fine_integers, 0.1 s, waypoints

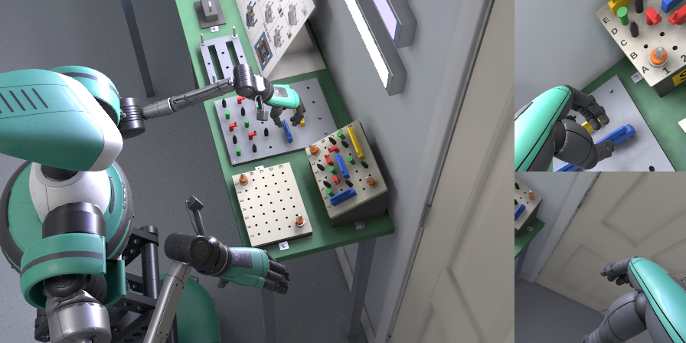R 350 -225 341, 0 0 -100, 100 0 0, 96, tips 15 -12 123, 21 106 124, 4 106 125, -13 107 122, -28 104 102. L 510 349 63, 0 0 -100, -99 -13 0, 21, tips 15 -29 124, 23 -65 125, 6 -65 125, -10 -40 66, -22 -39 60. Base. Camera 336 -831 1652, 4 55 -84, 99 -14 -4
35001,-22467,34054,22205,22206,11,9600,1495,-1198,12308,2111,10566,12423,395,10620,12530,-1255,10670,12162,-2815,10437,10222,51044,34854,6270,-23534,20752,-35,2122,1506,-2856,12434,2344,-6480,12507,621,-6476,12518,-1022,-3998,6626,-2167,-3900,5992,0,0,0

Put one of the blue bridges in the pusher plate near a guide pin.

35033,-22435,34048,22216,22215,-3,9600,1493,-1193,12310,2113,10562,12425,394,10616,12531,-1256,10666,12164,-2816,10434,10224,51051,34893,4021,-23524,20763,-29,2032,1504,-3013,12435,2343,-6385,12506,620,-6331,12517,-932,-4003,6585,-2140,-3902,6004,-4,11,3
